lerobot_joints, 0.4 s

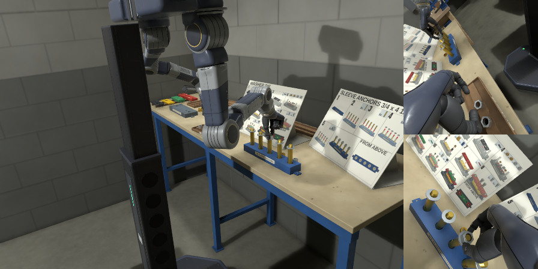R joints 73 9 -98 98 7 -59 3, 442 -72 120, 0 0 -100, 92 39 1, 10, tips 13 30 124, 16 64 125, 7 45 62, -10 42 56, -22 42 51. L joints 77 61 -105 63 107 -74 -110, 383 370 101, 0 0 -100, 0 100 0, 19, tips 17 -23 107, 17 -71 108, 6 -43 74, -10 -40 66, -21 -39 59. Torso joints 809. Base. Camera -357 -979 595, 43 83 -35, 87 -48 -8
{"right_j1.pos": 73.4, "right_j2.pos": 9.0, "right_j3.pos": -97.9, "right_j4.pos": 97.7, "right_j5.pos": 7.3, "right_j6.pos": -58.9, "right_j7.pos": 3.0, "right_grip.pos": 10, "right_thumb_x.pos": 13.3, "right_thumb_y.pos": 29.9, "right_thumb_z.pos": 123.9, "right_index_x.pos": 15.5, "right_index_y.pos": 63.6, "right_index_z.pos": 124.8, "right_middle_x.pos": 6.7, "right_middle_y.pos": 45.3, "right_middle_z.pos": 62.4, "right_ring_x.pos": -10.3, "right_ring_y.pos": 42.5, "right_ring_z.pos": 55.8, "right_little_x.pos": -21.9, "right_little_y.pos": 41.7, "right_little_z.pos": 50.7, "left_j1.pos": 77.0, "left_j2.pos": 61.2, "left_j3.pos": -104.7, "left_j4.pos": 62.7, "left_j5.pos": 107.4, "left_j6.pos": -73.6, "left_j7.pos": -109.7, "left_grip.pos": 20, "left_thumb_x.pos": 16.5, "left_thumb_y.pos": -22.5, "left_thumb_z.pos": 106.8, "left_index_x.pos": 17.0, "left_index_y.pos": -70.7, "left_index_z.pos": 107.7, "left_middle_x.pos": 6.1, "left_middle_y.pos": -43.2, "left_middle_z.pos": 73.9, "left_ring_x.pos": -9.6, "left_ring_y.pos": -39.9, "left_ring_z.pos": 65.7, "left_little_x.pos": -21.1, "left_little_y.pos": -39.1, "left_little_z.pos": 59.2, "t1.pos": 808.8, "forward.pos": 0.0, "left.pos": 0.0, "turn_left.pos": 0.0}

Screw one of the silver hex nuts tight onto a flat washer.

{"right_j1.pos": 77.6, "right_j2.pos": -2.3, "right_j3.pos": -104.4, "right_j4.pos": 96.3, "right_j5.pos": -23.4, "right_j6.pos": -65.7, "right_j7.pos": 35.6, "right_grip.pos": 0, "right_thumb_x.pos": 17.2, "right_thumb_y.pos": 41.0, "right_thumb_z.pos": 121.8, "right_index_x.pos": 16.4, "right_index_y.pos": 53.2, "right_index_z.pos": 122.1, "right_middle_x.pos": 6.7, "right_middle_y.pos": 44.5, "right_middle_z.pos": 63.0, "right_ring_x.pos": -10.6, "right_ring_y.pos": 42.6, "right_ring_z.pos": 55.5, "right_little_x.pos": -21.4, "right_little_y.pos": 41.7, "right_little_z.pos": 50.6, "left_j1.pos": 77.0, "left_j2.pos": 61.2, "left_j3.pos": -104.7, "left_j4.pos": 62.7, "left_j5.pos": 107.4, "left_j6.pos": -73.6, "left_j7.pos": -109.7, "left_grip.pos": 20, "left_thumb_x.pos": 16.7, "left_thumb_y.pos": -23.3, "left_thumb_z.pos": 106.8, "left_index_x.pos": 16.2, "left_index_y.pos": -70.7, "left_index_z.pos": 107.4, "left_middle_x.pos": 6.1, "left_middle_y.pos": -43.3, "left_middle_z.pos": 73.2, "left_ring_x.pos": -9.6, "left_ring_y.pos": -39.9, "left_ring_z.pos": 65.0, "left_little_x.pos": -20.9, "left_little_y.pos": -39.0, "left_little_z.pos": 59.3, "t1.pos": 808.9, "forward.pos": 0.0, "left.pos": 0.2, "turn_left.pos": 0.0}
